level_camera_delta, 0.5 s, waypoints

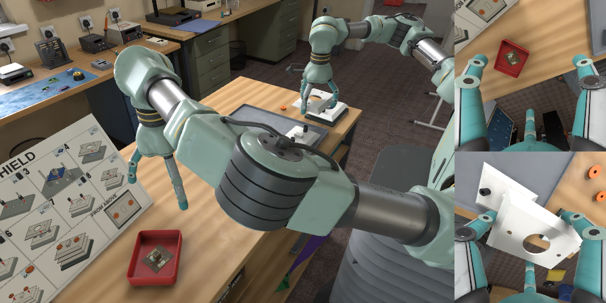R 276 532 921, 0 100 0, 65 0 76, 115, tips 0 -66 147, 56 32 147, -58 33 147. L -144 434 459, 0 100 0, 54 0 84, 142, tips 0 82 147, 71 -41 147, -71 -41 147. Base. Camera 655, -3 62 78, 100 5 0

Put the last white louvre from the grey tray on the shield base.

R578492589500500500486t500502501i492497501m508498501 L500500501 B500500500
